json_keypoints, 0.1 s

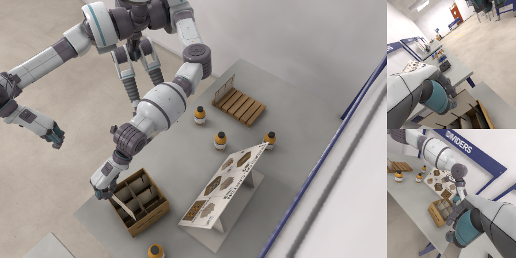R 619 -521 375, -1 -1 -100, 76 64 -1, 14, tips 22 41 153, 34 75 155, 9 75 154. L 815 -410 231, 5 -6 -100, -33 94 -8, 0, tips 22 -49 153, 34 -68 154, 9 -67 155. Base. Camera 1317 -330 1213, -51 27 -82, 46 89 1
{"right": {"points": [619.4, -519.9, 495.3, 605.8, -531.5, 375.4, 631.8, -509.6, 375.1], "thumb": [21.7, 40.8, 153.1], "index": [33.9, 75.3, 154.6], "middle": [8.7, 74.9, 154.3]}, "left": {"points": [808.6, -402.8, 350.4, 811.9, -401.0, 230.0, 818.4, -419.8, 231.6], "thumb": [22.3, -49.0, 153.0], "index": [33.9, -68.3, 154.3], "middle": [9.3, -67.2, 154.8]}, "base": [0.0, 0.0, 0.000]}

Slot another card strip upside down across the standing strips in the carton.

{"right": {"points": [619.4, -519.9, 495.3, 605.8, -531.5, 375.4, 631.8, -509.6, 375.2], "thumb": [21.7, 40.1, 152.9], "index": [34.0, 76.0, 154.5], "middle": [8.7, 74.2, 154.4]}, "left": {"points": [808.7, -399.7, 349.3, 811.9, -398.2, 228.9, 817.1, -417.4, 230.5], "thumb": [25.6, -69.4, 145.0], "index": [31.8, -58.6, 150.4], "middle": [8.0, -56.6, 149.9]}, "base": [-0.1, 0.0, 0.000]}
